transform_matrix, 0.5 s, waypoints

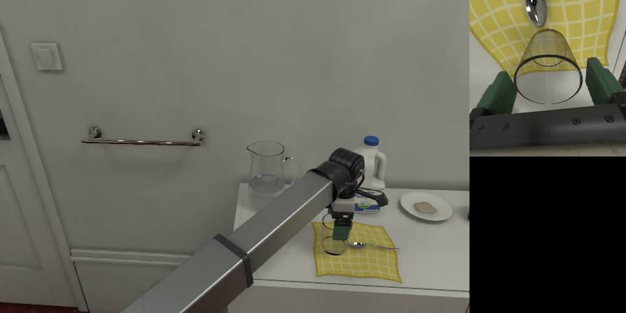R 710 -691 89, 0 0 -100, -100 1 0, 94. Camera -112 -496 759, 86 9 -50, 9 -100 -2
matrix: -0.011 -1.000 0.002 0.710 -1.000 0.011 -0.004 -0.691 0.004 -0.002 -1.000 0.089; gripper: 0.094

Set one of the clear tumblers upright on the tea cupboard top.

matrix: -0.002 -1.000 0.001 0.711 -1.000 0.002 0.006 -0.693 -0.006 -0.001 -1.000 0.059
